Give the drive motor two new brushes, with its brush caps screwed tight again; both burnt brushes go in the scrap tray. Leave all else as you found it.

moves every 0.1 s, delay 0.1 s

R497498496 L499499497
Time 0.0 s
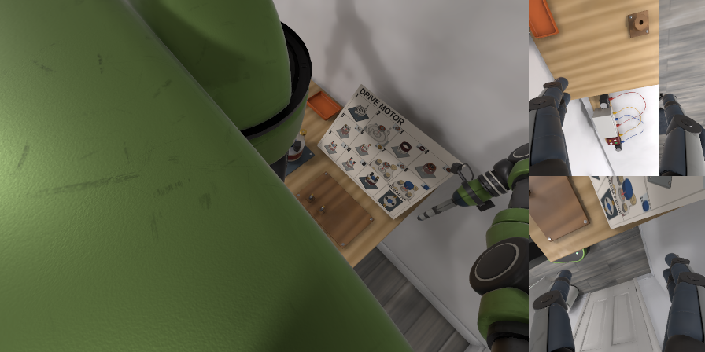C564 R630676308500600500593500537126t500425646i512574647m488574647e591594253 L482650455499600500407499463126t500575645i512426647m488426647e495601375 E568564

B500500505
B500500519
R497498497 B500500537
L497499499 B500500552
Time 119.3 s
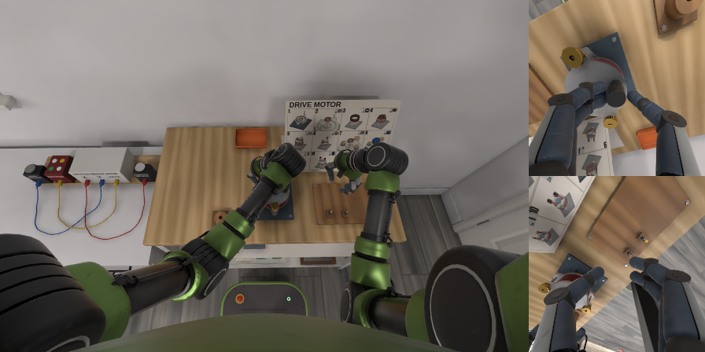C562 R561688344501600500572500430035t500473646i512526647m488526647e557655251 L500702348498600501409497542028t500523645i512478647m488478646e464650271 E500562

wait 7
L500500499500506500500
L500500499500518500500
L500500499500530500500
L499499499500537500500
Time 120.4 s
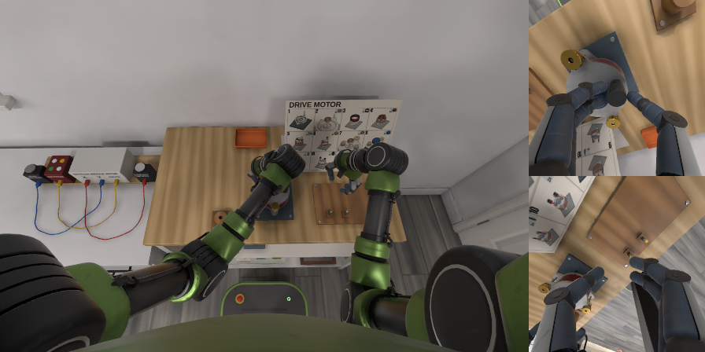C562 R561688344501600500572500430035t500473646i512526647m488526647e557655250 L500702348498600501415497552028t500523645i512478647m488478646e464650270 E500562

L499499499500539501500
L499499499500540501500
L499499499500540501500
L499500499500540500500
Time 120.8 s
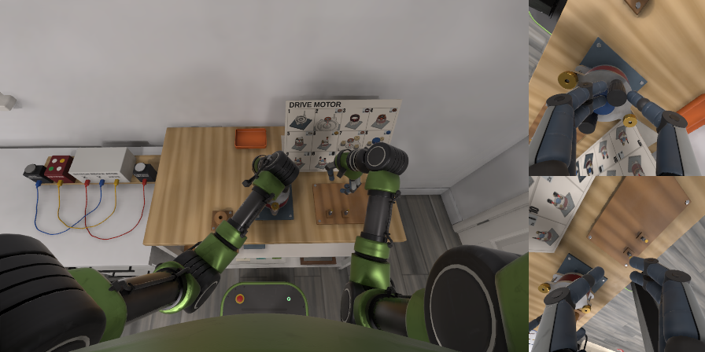C562 R561688344501600500572500430035t500473646i512526647m488526647e557655251 L500702348497600502451497587028t500523645i512478647m488478646e458653264 E500562

L499499499500540500500
L499499499501534500500
L498499499501522500500
hold
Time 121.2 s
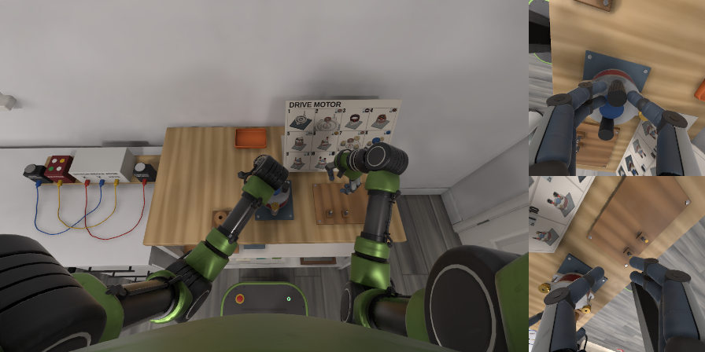C562 R561688344501600500572500430035t500473646i512526647m488526647e557655251 L500702348498600502486497599028t500523645i512478647m488478646e455654260 E500562

hold
L500500499
hold
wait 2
Lt500497500i500503500m500503500
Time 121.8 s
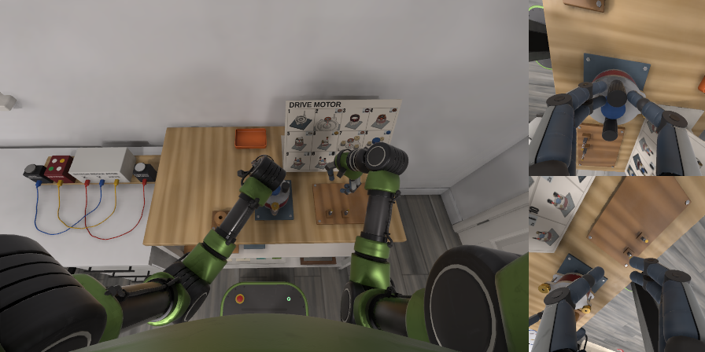C562 R561688344501600500572500430035t500473646i512526647m488526647e557655251 L500702348498600503491497600028t500523645i512478647m488478646e454654259 E500562

Lt500495500i500505500m500504500
hold
Lt500501500i500505500m500504500
Li500505500m500504500
Li500505500m500504500
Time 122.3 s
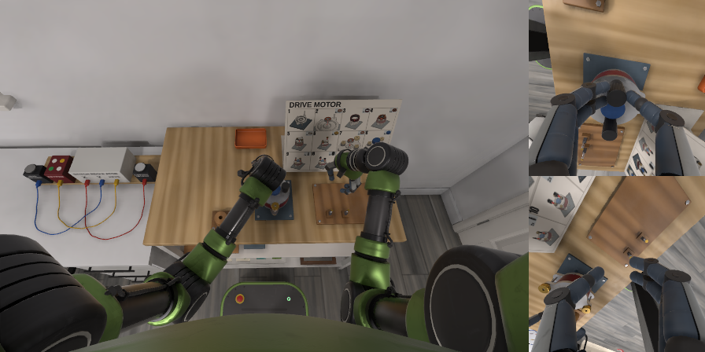C562 R561688344501600500572500430035t500473646i512526647m488526647e557655251 L500702348498600503491497600022t500521646i512483647m488482646e454654259 E500562

Lt500498500i500501500m500499500
Lt500494498i500502498m500502499
Lt500491497i500505497m500504498
Li500505498
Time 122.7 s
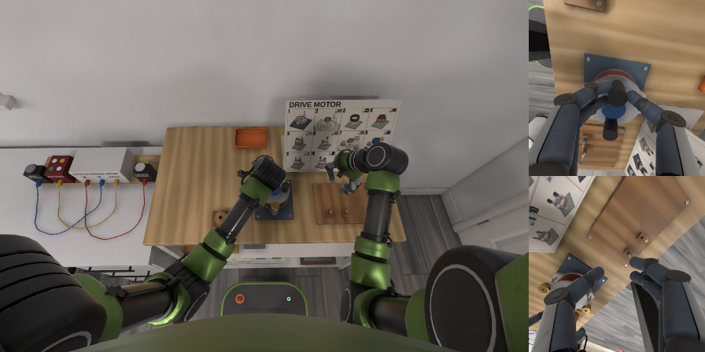C562 R561688344501600500572500430035t500473646i512526647m488526647e557655251 L500702348498600503491497600020t500521645i512484646m488483646e454654259 E500562

Lt500492498
hold
L500499498
hold
hold
Lt500492497i500506498m500505498
hold
L499499499
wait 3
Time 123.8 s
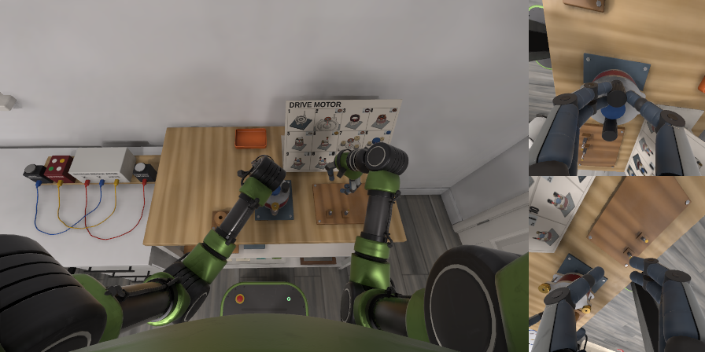C562 R561688344501600500572500430035t500473646i512526647m488526647e557655251 L500702348498600503491497600019t500520645i512485646m488484646e454654259 E500562

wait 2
L500499499500494500500
L500499498500482499500
L500499498500471499500
L500499498500464499500
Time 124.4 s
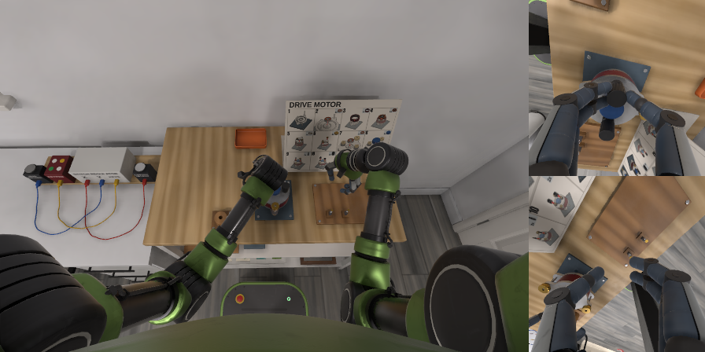C562 R561688344501600500572500430035t500473646i512526647m488526647e557655251 L500702348498600502480497598019t500520645i512485646m488484646e455654260 E500562

L500499499501461500500
L499499499501459500500
L500498499501459500500
L500499499500459500500
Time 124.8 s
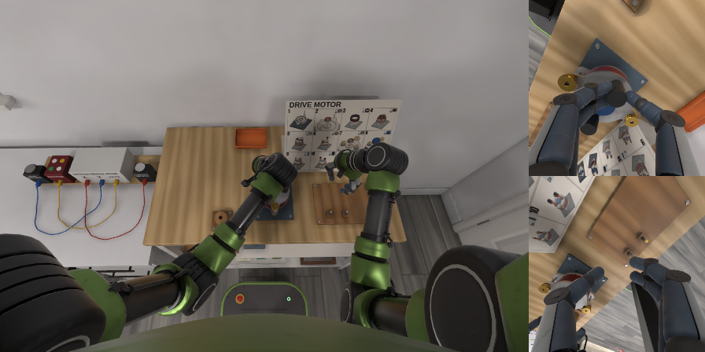C562 R561688344501600500572500430035t500473646i512526647m488526647e557655251 L500702348498600502440497580018t500520645i512485646m488483646e459653264 E500562

L500499499500460500500
L499498499500466500500
L499498499500478500500
hold
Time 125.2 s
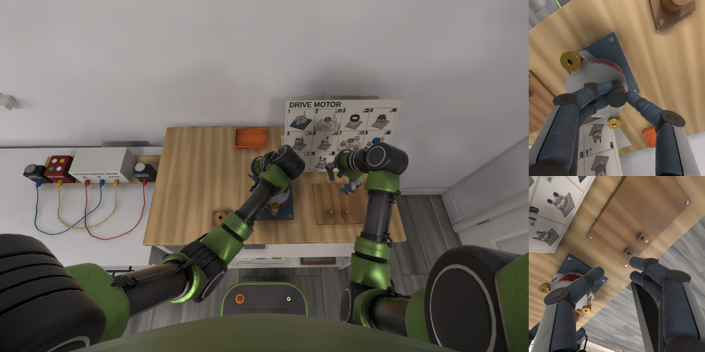C562 R561688344501600500572500430035t500473646i512526647m488526647e557655250 L500702348498600502412497547018t500520645i512485646m488483646e464651270 E500562

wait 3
L499499499
hold
L499498499
hold
hold
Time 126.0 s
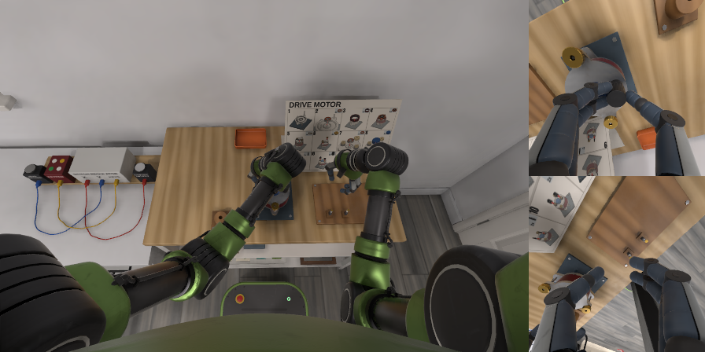C562 R561688344501600500572500430035t500473646i512526647m488526647e557655250 L500702348498600501410497543018t500519645i512485646m488483646e464650271 E500562

L499497499
hold
hold
L499499499
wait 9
L499499498
hold
hold
hold
L499499499
hold
hold
Lt500496499i500503499m500503499
Lt500499500i500501500m500501500
Lt500501500i500499500m500499500
Lt500503500i500498500m500497500
Li500498500m500498500
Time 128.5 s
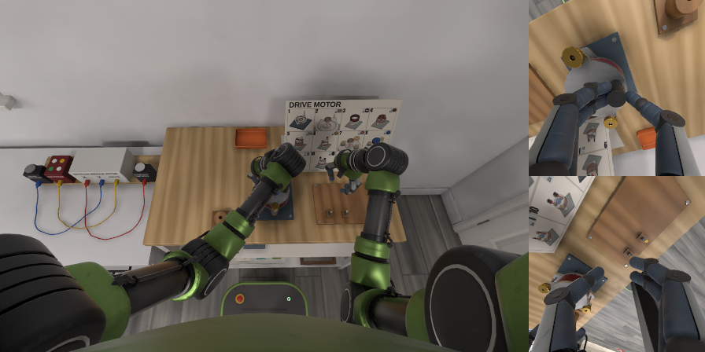C562 R561688344501600500572500430035t500473646i512526647m488526647e557655251 L500702348498600501410497542022t500522645i512483646m488481646e464650271 E500562

Lt500501500
Lt500499500
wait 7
L500500499500506500500
L500500499500518500500
L500500499500530500500
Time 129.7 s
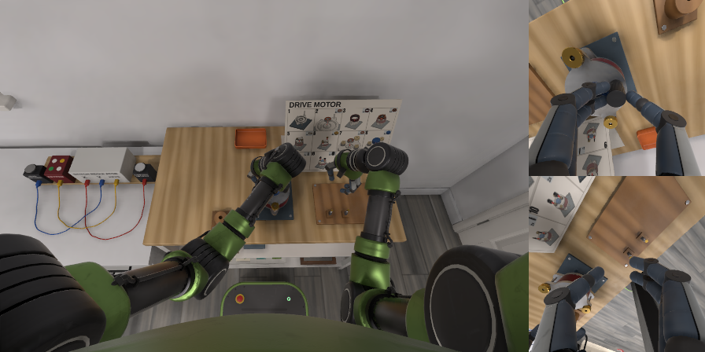C562 R561688344501600500572500430035t500473646i512526647m488526647e557655251 L500702348498600501410497544023t500521645i512482647m488480646e464650271 E500562

L499499498500537500500
L499499498500539501500
L499499499500540501500
L500499499500540501500t500499499
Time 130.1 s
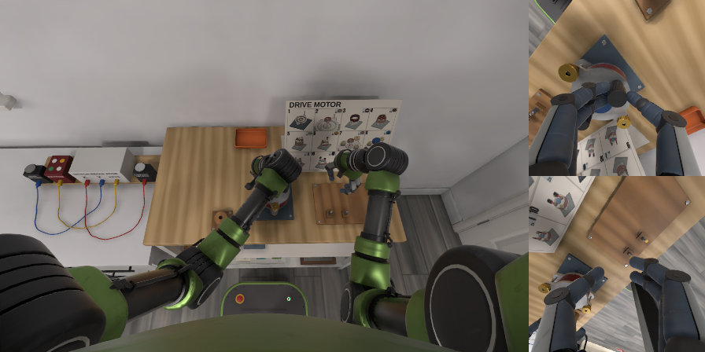C562 R561688344501600500572500430035t500473646i512526647m488526647e557655251 L500702348498600501437497577023t500522645i512482647m488480646e460653265 E500562

L500500499500540500500t500498499
L500500499500540500500
L500499499500534500500
L500499499501522500500
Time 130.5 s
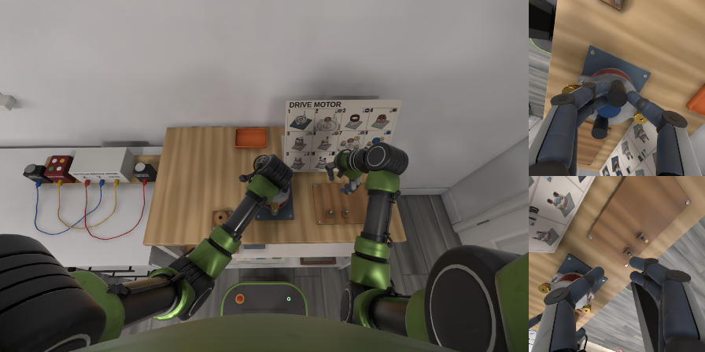C562 R561688344501600500572500430035t500473646i512526647m488526647e557655251 L500702348498600502472498596024t500522645i512482647m488480646e456654261 E500562

hold
hold
Lt500497500
hold
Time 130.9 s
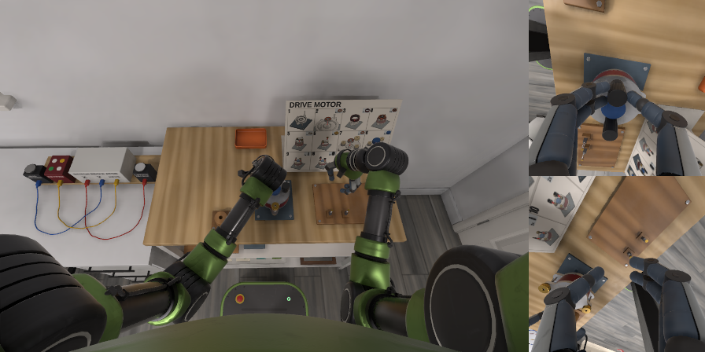C562 R561688344501600500572500430035t500473646i512526647m488526647e557655251 L500702348498600503491497600023t500522645i512482647m488480646e454654259 E500562

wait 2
Lt500499500i500503500m500502500
Lt500501500i500505500m500504500
hold
Li500500499m500504500
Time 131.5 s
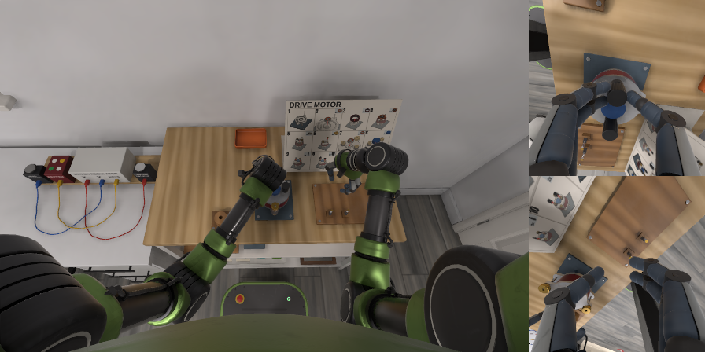C562 R561688344501600500572500430035t500473646i512526647m488526647e557655251 L500702348498600503491497600022t500522645i512483647m488482646e454654259 E500562

Li500499499m500504500
hold
Li500501500m500499500
Lt500496499i500504499m500502499
Lt500493498i500506499m500505498
Lt500493498
Lt500495499i500504499m500504499
Li500504499
